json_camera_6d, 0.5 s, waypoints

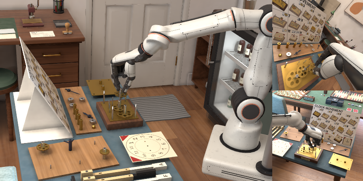R -61 -12 1786, -11 88 47, -83 -34 44, 0, tips 21 50 177, 23 79 179, 10 64 90, -14 60 80, -31 59 73. Base. Camera 913, 7 -89 -45
{"arm": {"position": [-0.061, -0.012, 1.786], "rotation": [-0.544, 0.346, -0.765, -0.833, -0.337, 0.440], "gripper": 0.000, "thumb": [0.021, 0.050, 0.177], "index": [0.023, 0.079, 0.179], "middle": [0.010, 0.064, 0.090], "ring": [-0.014, 0.060, 0.080], "little": [-0.031, 0.059, 0.073]}, "base": [0.000, 0.000, 0.000]}

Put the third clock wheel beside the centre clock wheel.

{"arm": {"position": [-0.062, 0.011, 1.797], "rotation": [-0.544, 0.346, -0.765, -0.832, -0.337, 0.440], "gripper": 0.000, "thumb": [0.021, 0.059, 0.175], "index": [0.024, 0.071, 0.176], "middle": [0.009, 0.064, 0.090], "ring": [-0.014, 0.061, 0.079], "little": [-0.030, 0.059, 0.073]}, "base": [0.000, 0.000, 0.000]}
